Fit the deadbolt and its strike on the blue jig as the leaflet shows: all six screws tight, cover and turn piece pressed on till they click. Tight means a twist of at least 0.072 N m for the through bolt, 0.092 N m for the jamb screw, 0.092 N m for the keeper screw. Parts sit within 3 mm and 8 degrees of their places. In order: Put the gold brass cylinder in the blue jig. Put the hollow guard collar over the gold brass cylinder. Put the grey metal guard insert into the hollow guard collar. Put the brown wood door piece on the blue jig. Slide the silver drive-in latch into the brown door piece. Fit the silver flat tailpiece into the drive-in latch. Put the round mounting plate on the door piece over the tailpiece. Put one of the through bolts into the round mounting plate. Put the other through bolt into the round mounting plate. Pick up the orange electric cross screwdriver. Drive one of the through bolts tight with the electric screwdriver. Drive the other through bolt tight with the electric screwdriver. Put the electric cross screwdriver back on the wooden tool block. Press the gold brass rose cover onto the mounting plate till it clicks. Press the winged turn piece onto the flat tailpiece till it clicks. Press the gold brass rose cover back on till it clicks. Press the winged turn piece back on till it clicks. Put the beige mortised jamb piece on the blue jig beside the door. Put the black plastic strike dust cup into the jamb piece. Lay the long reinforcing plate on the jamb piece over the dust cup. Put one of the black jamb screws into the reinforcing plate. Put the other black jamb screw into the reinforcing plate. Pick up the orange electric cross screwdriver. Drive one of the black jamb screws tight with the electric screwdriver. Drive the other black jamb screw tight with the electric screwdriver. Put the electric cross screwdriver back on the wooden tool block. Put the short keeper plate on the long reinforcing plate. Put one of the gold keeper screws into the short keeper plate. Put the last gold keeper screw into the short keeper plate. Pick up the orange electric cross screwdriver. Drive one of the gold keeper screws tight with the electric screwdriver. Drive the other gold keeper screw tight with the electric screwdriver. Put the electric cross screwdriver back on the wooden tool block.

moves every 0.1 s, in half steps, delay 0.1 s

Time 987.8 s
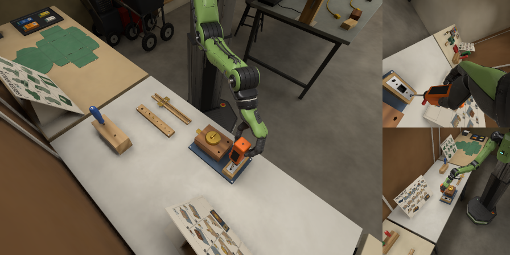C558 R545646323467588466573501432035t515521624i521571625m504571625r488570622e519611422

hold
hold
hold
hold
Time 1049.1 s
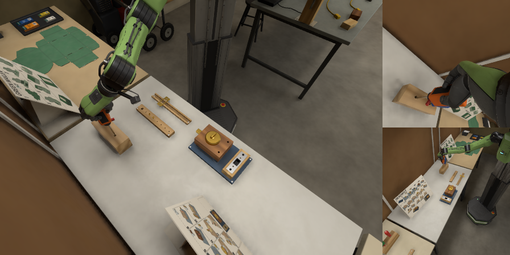C558 R422641352477592533420502440026t514526623i521560624m503576625r487574621e457596426

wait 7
R502498499500498500500t499529489
R503498497
R503496497500496500500
R501496497501496502500
hold
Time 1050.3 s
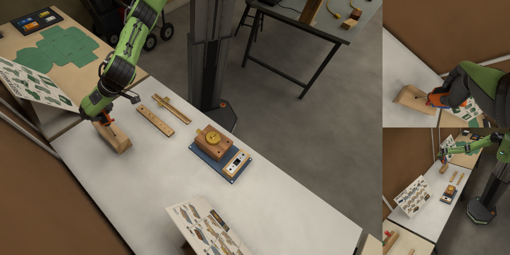C558 R422641351477592532421502438026t514526623i521560624m503576625r487574621e457596426

R500500500
R503502501500498500500
R504502501
R503500501
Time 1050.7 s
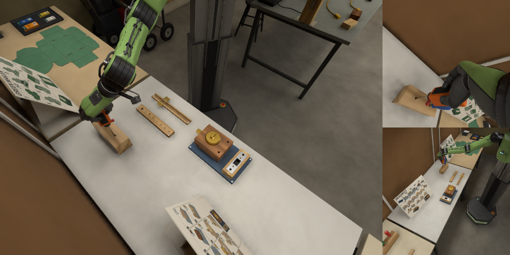C558 R422642351476592532422502437026t514526623i521560624m503576625r487574621e457596426

hold
hold
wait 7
R501500502500502500500
R499502504
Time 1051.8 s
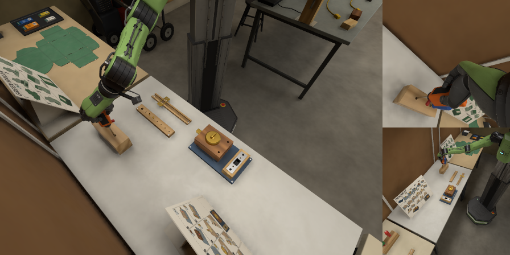C558 R422643351476592532422502437026t514526623i521560624m503576625r487574621e457596426

R499502504498504501500
R499500504498504501500
R499498504498504501500
R499498504498504501500
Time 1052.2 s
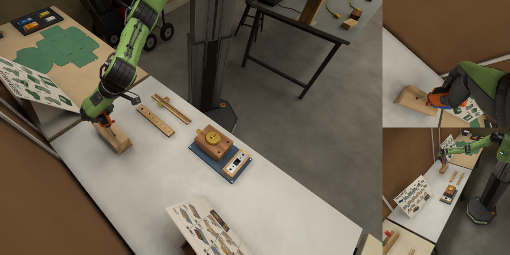C558 R422643352477592531421501439026t514526623i521560624m503576625r487574621e457597426

R499498504498504501500
R499500504500504500500
R499500504500504500500
R501502504
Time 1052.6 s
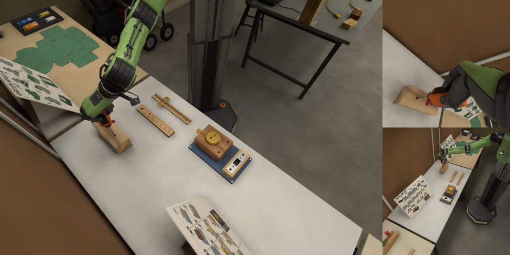C558 R422644352479593531419501442026t514526623i521560624m503576625r487574621e457597426

R501506504498500501500
R501510504
R501516504501496502500
R503520503501494502500t500530489
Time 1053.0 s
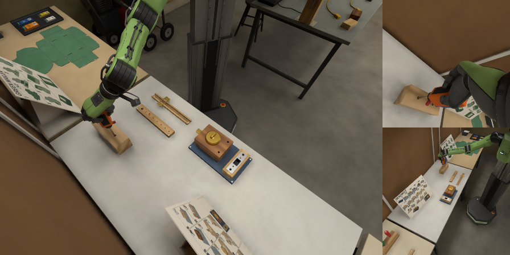C558 R422646353478593530419500442026t514526623i521560624m503576625r487574621e457597427

R503524503500492500500
R503524501500492500500
R503526503500492500500
R503524503500492500500
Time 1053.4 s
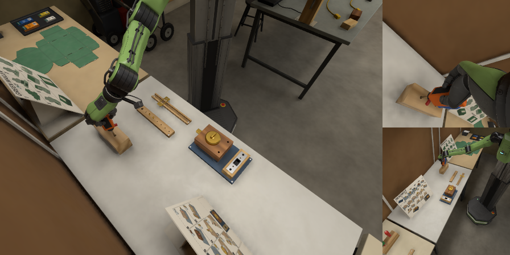C558 R422652353477593529422500437026t514526624i521560624m503576625r487573621e457599428

R503522503501492502500
R501516504501492502500
R501512504
R503506501500496500500
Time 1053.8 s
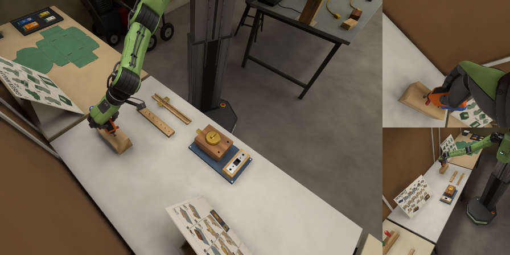C558 R422657353475593528426500433026t514526624i521560624m503576625r487573621e458601430

R502504499
R500502500
R501500502
hold
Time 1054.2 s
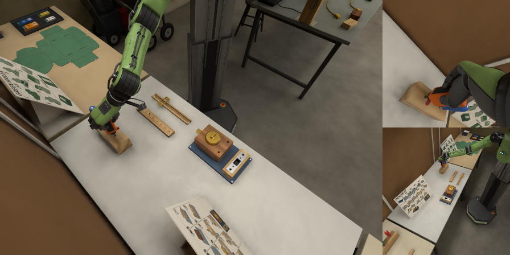C558 R422658353475593527427500432026t514526624i521560624m503576625r487573621e458601430

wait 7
Rt499524491m501485495r501494499
Rt499510498m500493498r500498500
Rt500499500i500501500m500501500r500501500
Rt500498500i500502500m501502500r500502500
Rt500497500i500504500m501503500r500503500
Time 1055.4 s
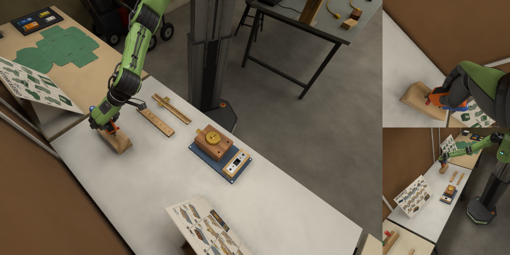C558 R422658353475593527427500432029t515525624i521560623m503577625r487575621e458601430

Rt500496500i500505501m500503500r500504500
Rt500488500i500519501m500510500r500510500
R500500500t500483501i500524502m500515500r500515500
Rm501510500r501511500
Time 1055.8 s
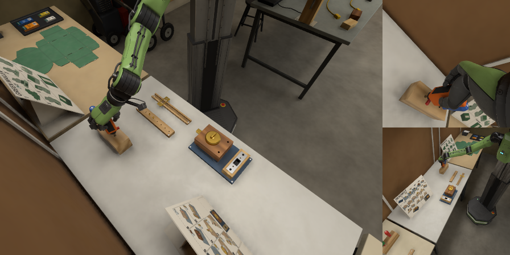C558 R422658353475593527427500432048t515516624i521573625m503585625r487583622e458601430

Rt500492500m501502500r501503500
Ri500503500m500496500
hold
Rm500498500
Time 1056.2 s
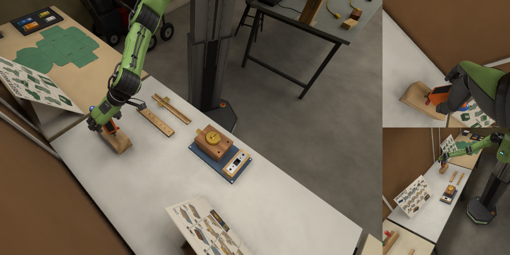C558 R422658353475593527427500432068t515506624i521588626m504589625r488589622e458601430

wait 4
R503500501
hold
hold
R501500502
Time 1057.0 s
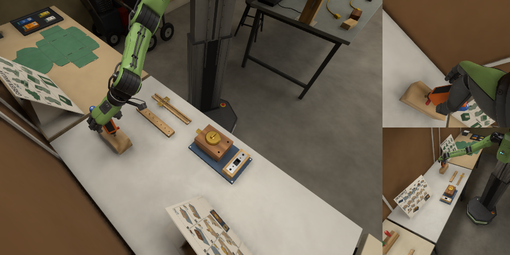C558 R422658354475593527427500432068t515505624i521588626m504589626r488589622e458602431

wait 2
R505494494
R509488489497498499500
R517480480
R522474476495500497500
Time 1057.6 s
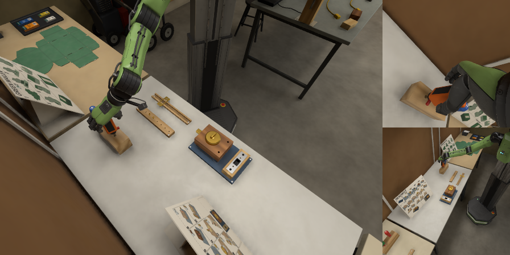C558 R423657353475593527427500432068t515505624i521588626m504589626r488589622e458601430

R525468473494502495500
R528464474496500495500
R529468480497494499500
R531478490499488503500
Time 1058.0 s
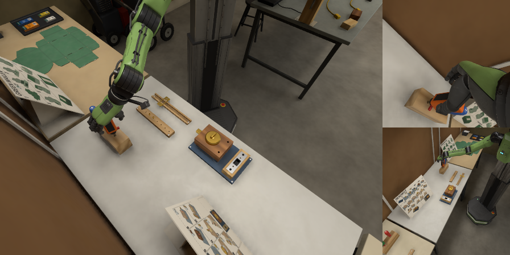C558 R428651347477594524427500432068t515505624i521588626m504589626r488589622e460600427

R527492504500482506500
R526502515503476510500
R525514526506470511500
R527518531506468513500
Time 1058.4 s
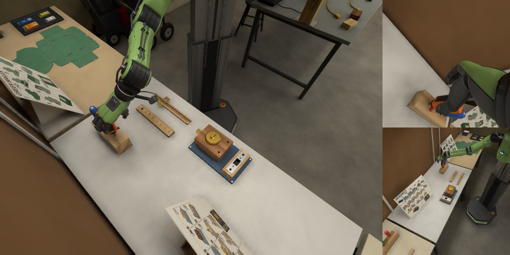C558 R434648347471594521436497423068t515505624i521588626m504589626r488589622e459602431

R525520538508468512500
R525522545508468512500
R523524552511468513500
R519528559512468513500
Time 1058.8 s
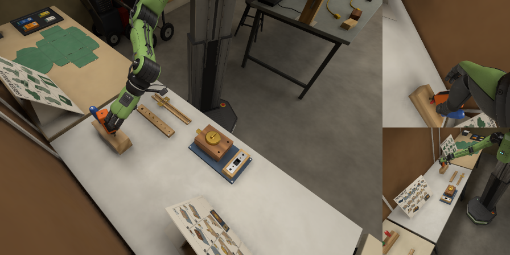C558 R438652357457589516459497409068t515505624i521588626m504589626r488589622e452606445

R515532567514470512500
R511536574516470512500
R507538582518472511500
R504538587520474510500
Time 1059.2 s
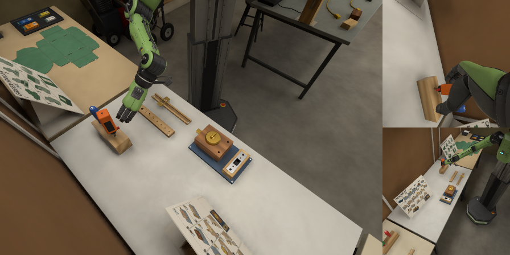C558 R440658371445583514481504402068t515505624i521588626m504589626r488589622e445604458

R499540590519474509500
R495542590519476507500
R498544587518480503500
R503540581517482501500
